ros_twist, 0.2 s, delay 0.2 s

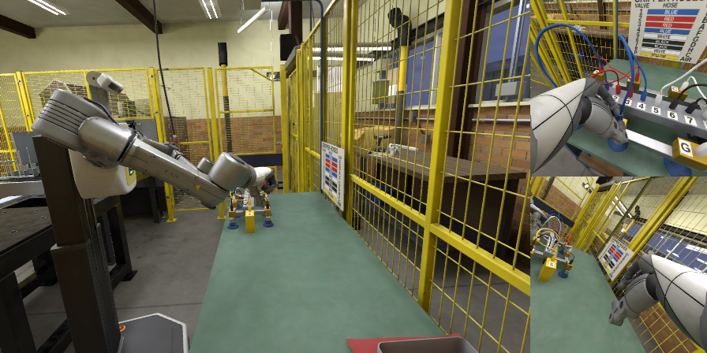R 580 -474 1113, 37 31 -88, 67 56 48, 12, tips 16 31 122, 18 71 123, 7 47 80, -11 44 71. L 618 208 946, 21 -53 -82, -93 -37 0, 1, tips 17 -37 122, 20 -61 124, 7 -48 68, -12 -47 60. Base. Camera 328 -1261 1369, 30 93 -22, 95 -31 -4

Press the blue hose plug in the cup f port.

right_twist: {linear: {x: 0.000, y: 0.000, z: 0.000}, angular: {x: 0.00, y: 0.00, z: 0.00}}
right_gripper: {position: 0.013}
right_thumb: {thumb_x: 0.000, thumb_y: 0.000, thumb_z: 0.000}
right_index: {index_x: 0.000, index_y: 0.000, index_z: 0.000}
right_middle: {middle_x: 0.000, middle_y: 0.000, middle_z: 0.000}
right_ring: {ring_x: 0.000, ring_y: 0.000, ring_z: 0.000}
left_twist: {linear: {x: 0.000, y: 0.001, z: -0.006}, angular: {x: 0.00, y: 0.00, z: 0.00}}
left_gripper: {position: 0.001}
left_thumb: {thumb_x: -0.015, thumb_y: 0.092, thumb_z: 0.036}
left_index: {index_x: -0.008, index_y: -0.072, index_z: 0.042}
left_middle: {middle_x: 0.000, middle_y: 0.000, middle_z: 0.000}
left_ring: {ring_x: 0.000, ring_y: 0.000, ring_z: 0.000}
cmd_vel: {linear: {x: 0.000, y: 0.000}, angular: {z: 0.00}}
